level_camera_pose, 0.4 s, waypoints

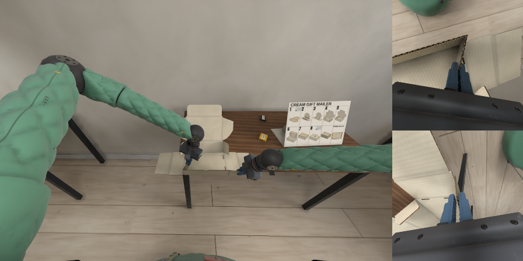R 233 640 377, -38 89 24, -7 23 -97, 8. L -45 627 428, -19 98 -11, -87 -12 48, 2. Base. Head 0 41. Camera 696, 0 67 75, 100 0 0
R558660344462589524493523403008 L489657357481598489413488548002 B500500500 E500500

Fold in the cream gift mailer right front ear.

R558660344462589524493523403009 L484657358490599486403494521000
